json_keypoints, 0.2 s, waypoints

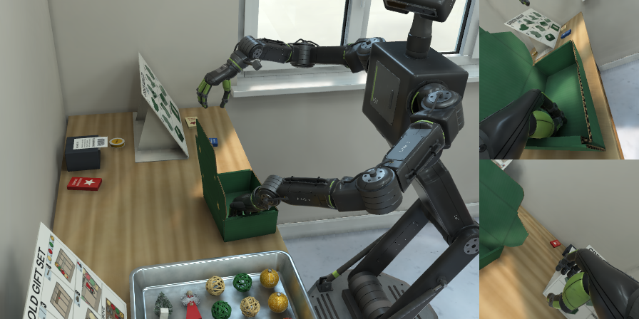R 564 -283 1033, 17 5 -98, 96 22 17, 46, tips 15 16 125, 21 77 125, 4 77 125, -13 78 122, -27 80 109. L 521 104 816, 3 -5 -100, -47 88 -6, 0, tips 15 -51 121, 22 -46 124, 7 -50 124, -13 -50 121, -28 -53 110. Base. Camera 805 1357 1791, -17 -85 -51, -98 19 2
{"right": {"points": [544.2, -289.5, 1151.0, 532.3, -290.4, 1027.1, 595.9, -275.8, 1038.6], "thumb": [15.0, 15.9, 124.8], "index": [21.0, 76.9, 125.3], "middle": [4.0, 77.4, 125.4], "ring": [-12.7, 77.9, 121.8], "little": [-27.4, 79.9, 109.1]}, "left": {"points": [517.5, 110.8, 935.3, 516.1, 113.2, 814.9, 525.6, 95.6, 816.1], "thumb": [14.8, -51.2, 120.6], "index": [21.8, -46.4, 124.0], "middle": [6.7, -49.8, 123.7], "ring": [-12.7, -50.5, 121.1], "little": [-28.0, -52.6, 109.6]}, "base": [0.0, 0.0, 0.000]}

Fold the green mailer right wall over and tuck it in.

{"right": {"points": [544.7, -290.1, 1150.8, 532.7, -291.0, 1026.9, 596.3, -276.4, 1038.4], "thumb": [15.1, 16.1, 124.8], "index": [21.6, 76.7, 125.0], "middle": [4.4, 77.7, 125.5], "ring": [-12.7, 78.6, 121.8], "little": [-28.0, 80.4, 109.2]}, "left": {"points": [517.7, 110.4, 940.1, 515.7, 114.2, 819.8, 524.9, 96.5, 820.7], "thumb": [20.2, -80.2, 101.1], "index": [19.1, -28.1, 113.3], "middle": [4.8, -39.1, 118.7], "ring": [-12.7, -51.0, 121.2], "little": [-27.9, -52.5, 109.6]}, "base": [-0.3, 0.0, 0.000]}
